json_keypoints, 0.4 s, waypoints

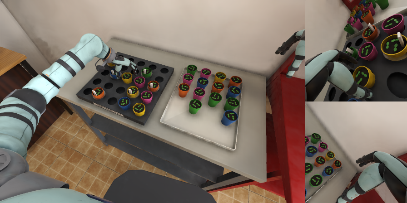R 505 -243 288, 0 0 -100, 100 0 0, 81, tips 13 -10 103, 18 89 104, 3 89 105. L 557 280 69, 0 0 -100, -58 82 0, 68, tips 13 2 104, 18 -80 105, 3 -79 105. Base. Head 15 50. Camera 107 20 551, 56 17 -81, 26 -97 -2
{"right": {"points": [505.7, -243.0, 408.2, 455.2, -242.8, 288.3, 555.8, -242.9, 288.1], "thumb": [12.6, -10.2, 103.3], "index": [17.8, 89.0, 104.3], "middle": [3.4, 89.4, 105.3]}, "left": {"points": [556.8, 280.8, 189.1, 531.4, 316.6, 69.0, 582.4, 244.4, 69.2], "thumb": [13.1, 1.6, 104.4], "index": [17.9, -79.6, 105.5], "middle": [3.3, -79.2, 105.4]}, "base": [0.0, 0.0, 0.000], "head": [0.264, 0.874]}

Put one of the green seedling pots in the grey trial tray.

{"right": {"points": [505.4, -243.0, 408.3, 455.0, -242.8, 288.3, 555.6, -242.8, 288.2]}, "left": {"points": [551.9, 263.5, 241.1, 526.5, 299.2, 121.0, 577.4, 227.0, 121.2], "thumb": [13.2, 1.0, 104.3], "index": [17.8, -79.8, 105.4], "middle": [3.4, -79.4, 105.4]}}
